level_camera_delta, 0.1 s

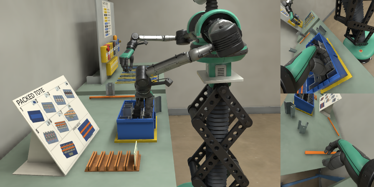R -89 330 1900, 0 100 0, -55 0 -83, 24, tips 15 27 124, 23 66 125, 6 67 125, -10 40 66, -21 40 59. L 18 410 1202, -3 100 2, -11 2 -99, 13, tips 16 -33 124, 24 -62 125, 6 -61 125, -10 -40 60, -21 -40 55. Base. Camera 507, -1 25 97, 100 4 0

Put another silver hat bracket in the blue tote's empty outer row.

R500500500500500500501t500500500i500500500m500500500r500500500l500500499 L500480500500500500501t499500500i500498500m500499500r500500504l500500502 B500500500
